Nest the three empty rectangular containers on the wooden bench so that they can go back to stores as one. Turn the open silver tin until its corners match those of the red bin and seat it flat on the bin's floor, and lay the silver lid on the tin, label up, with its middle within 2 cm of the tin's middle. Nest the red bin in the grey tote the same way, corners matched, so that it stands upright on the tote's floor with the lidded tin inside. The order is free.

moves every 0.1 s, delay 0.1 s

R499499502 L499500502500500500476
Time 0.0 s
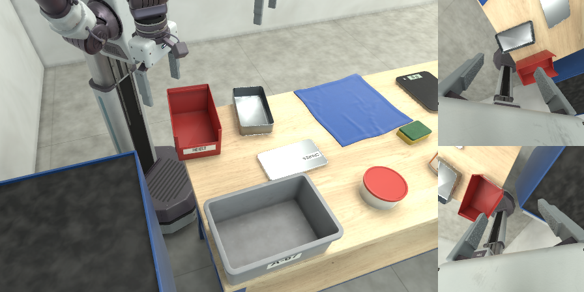C549 R462617394500600500453500412104e399541405 L531607468500600500453500412104e496542520

L499515502500506499500
L498537500499515497500e527512522
L498554498497521497500e536519527
L498558497496523497500e535523522
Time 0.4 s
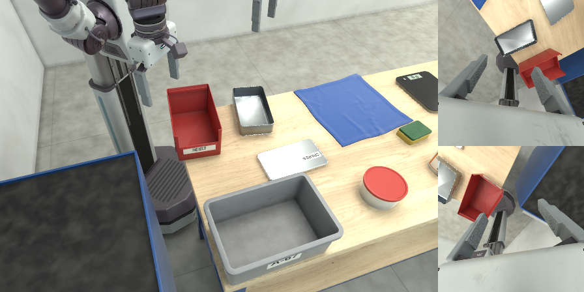C549 R462617394500600500453500412104e399541405 L530617468502600500441501419086e501544524

L497558497495523497500e533526515
L496558496495523497500e530527510
L495558496495523497500e527529506
L495558496495523497500e525530502
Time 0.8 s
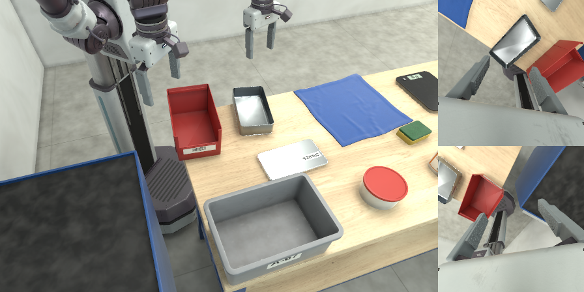C549 R462617394500600500453500412104e399541405 L530641466505600493419500442080e514554531

L496558496495523498500e524532500
L496559497495524498500e523534498
L496559497495524498500e521537497
L496558497495523499500e520539496
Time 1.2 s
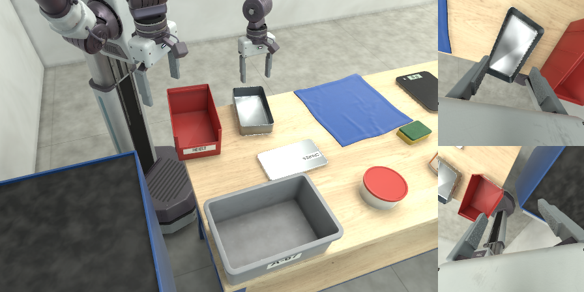C549 R462617394500600500453500412104e399541404 L528665464504599485404500471080e524566531

L496543498496517499500
L498520500
hold
hold
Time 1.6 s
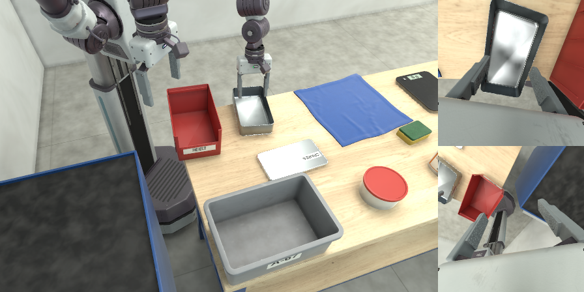C549 R462617394500600500453500412104e399541404 L527680463502598480400500490080e529578530

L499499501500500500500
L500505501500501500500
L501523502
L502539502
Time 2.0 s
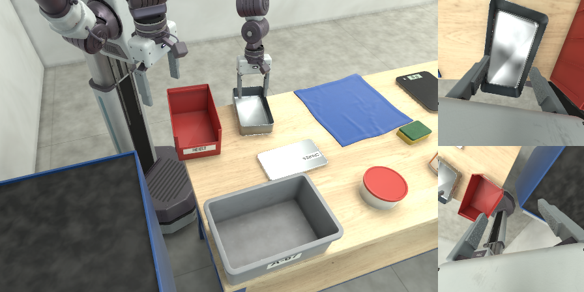C549 R462617394500600500453500412104e399541404 L527681463502598480400500491080e530578530

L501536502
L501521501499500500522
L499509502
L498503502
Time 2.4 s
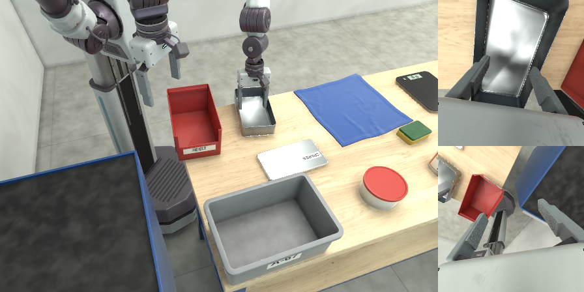C549 R462617394500600500453500412104e399541404 L528694463502598480400500491084e533588528

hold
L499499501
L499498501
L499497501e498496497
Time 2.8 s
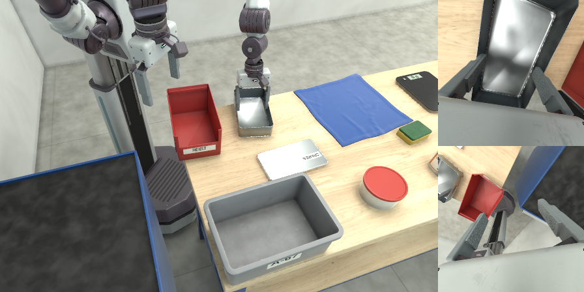C549 R462617394500600500453500412104e399541404 L528694463502598480400500491095e533588528

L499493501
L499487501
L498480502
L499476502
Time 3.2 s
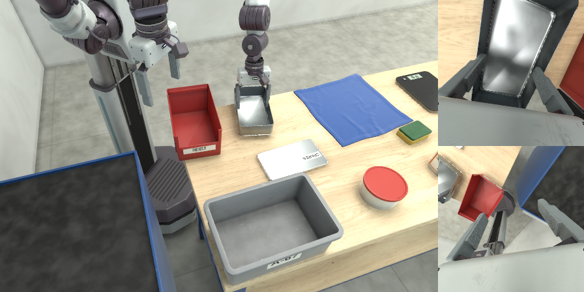C549 R462617394500600500453500412104e399541405 L528691463502598480400500491096e532586528

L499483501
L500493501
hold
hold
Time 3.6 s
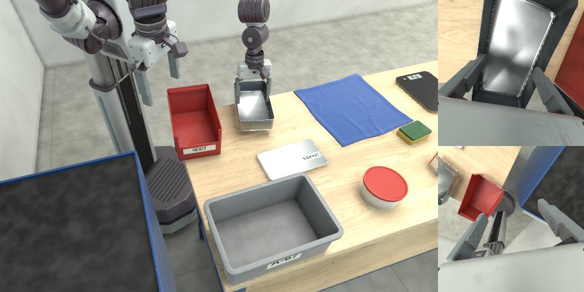C549 R462617394500600500453500412104e399541404 L527685463502598480400500491096e531582530

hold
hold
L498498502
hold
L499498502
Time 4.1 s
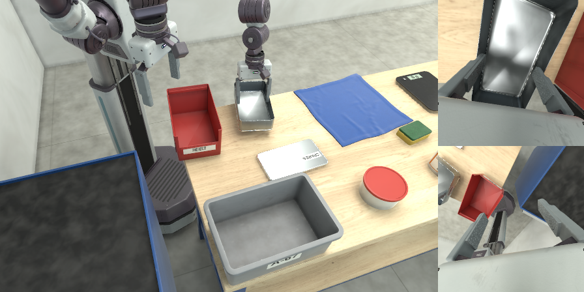C549 R462617394500600500453500412104e399541405 L527685463502598480400500491096e531582530

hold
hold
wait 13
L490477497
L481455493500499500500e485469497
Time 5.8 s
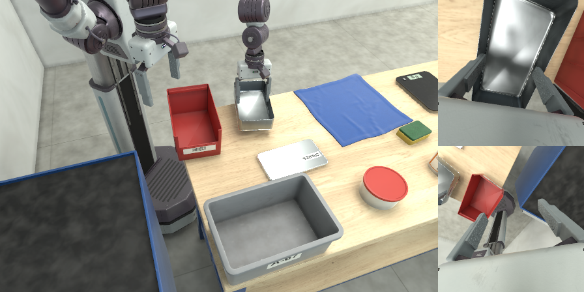C549 R462617394500600500453500412104e399541404 L527685463502598480400500491096e531582530

L475442490e480461496
L473446490500499500500e480466495
R499499501 L467458486500498500500e481473488
L459472483500498500500e481480479
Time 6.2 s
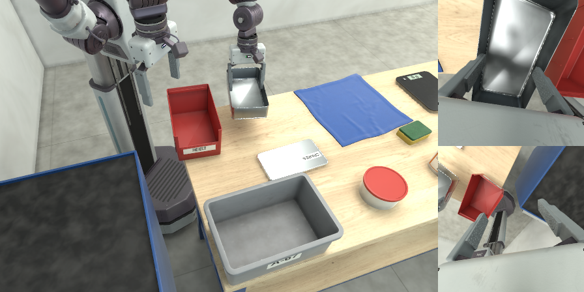C549 R462617394500600500453500412104e399541405 L519666459502598480400500490096e524568529

L452486479500497500500e481487470
L448494477500497500500e479492464
L445498476500497500500
L443497477500497500500
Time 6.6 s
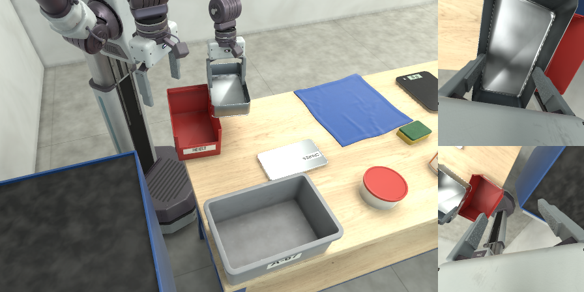C549 R462617394500600500453500412104e400541405 L500659451503598480401500486096e516561518

L443497477
L448497479499498501500
L466499486
L487499495e491499491
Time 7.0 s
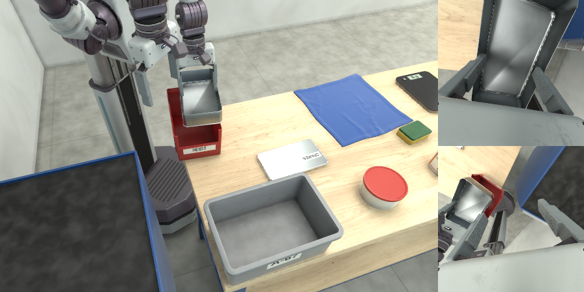C549 R462617394500600500453500412104e400541405 L478658442504598481402501482096e504560503

L499499501500500500500
hold
hold
hold
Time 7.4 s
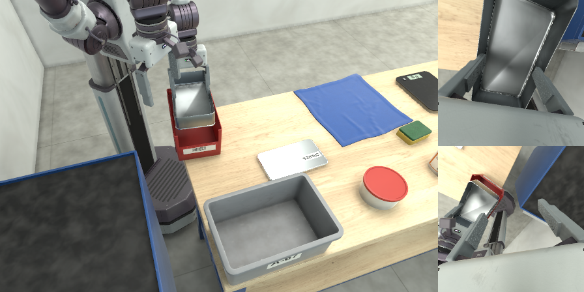C549 R463617394500600500453500412104e400541405 L475658440504598481402500482096e501559500

hold
hold
L500499502
hold
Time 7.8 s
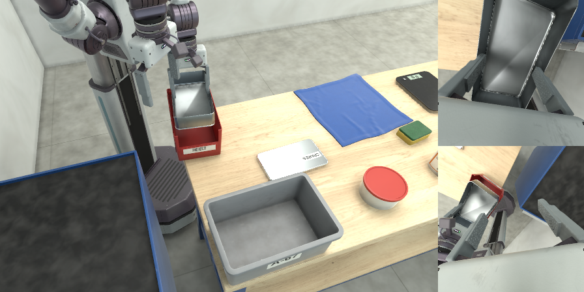C549 R462617394500600500453500412104e400541405 L474658440504598481402500482096e501559500

hold
hold
hold
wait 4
L500505501
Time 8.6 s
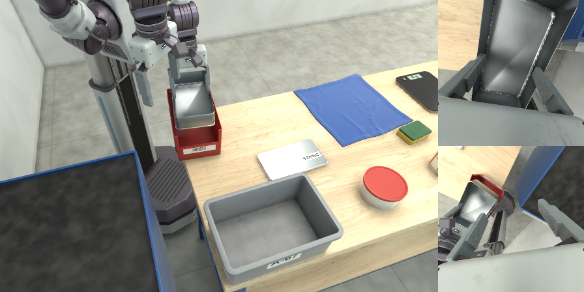C549 R462617394500600500453500412104e400541405 L475658440504598481402500482096e502559500

L501513501
L501526501
L500534502
L498533504
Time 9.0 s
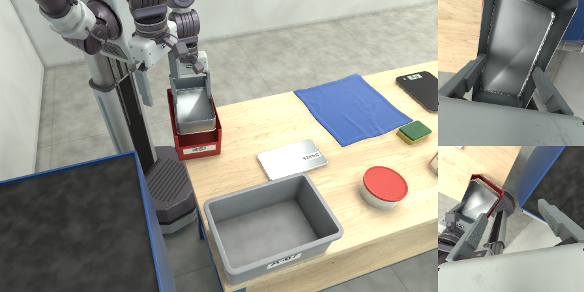C549 R462617394500600500453500412104e400541405 L475665440504598481402500482096e503563498

L498525506
L498515508499499500500
L498510507
L499512504e502508496
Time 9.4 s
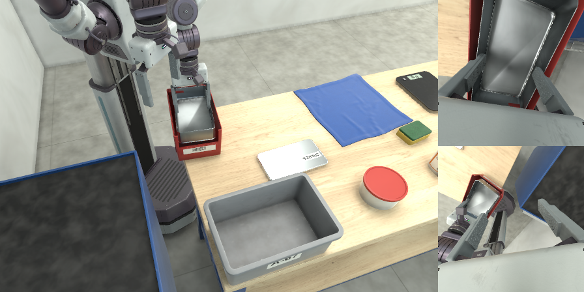C549 R462617394500600500453500412104e400541405 L475675442504598480402500481096e505571494

L500519501e501513492
L500526500e502519489
L500529499e507529489
L500525500e510532492
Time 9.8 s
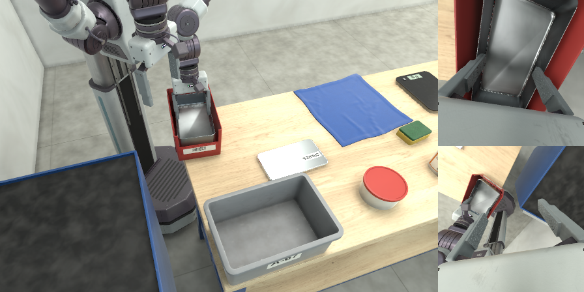C549 R462617394500600500453500412104e400541405 L474684442504598480402500481096e506576491

L500521501e508527494
L499514501e506520496
L499509501500500500500e505515498
L499504501e504510500
